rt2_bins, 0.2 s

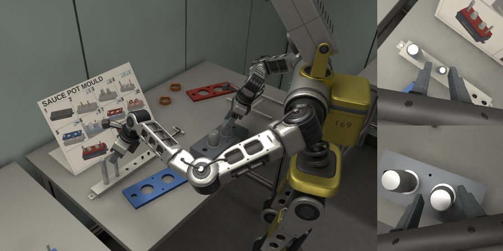R 327 -87 96, 41 8 -91, 20 -98 0, 60. L 632 273 116, 50 2 -87, 4 -100 0, 30. Base. Camera 76 1055 944, 28 -75 -60, -94 -35 1

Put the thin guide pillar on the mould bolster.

0 138 112 150 129 126 115 116 131 127 123 128 128 128 255 128 128 128
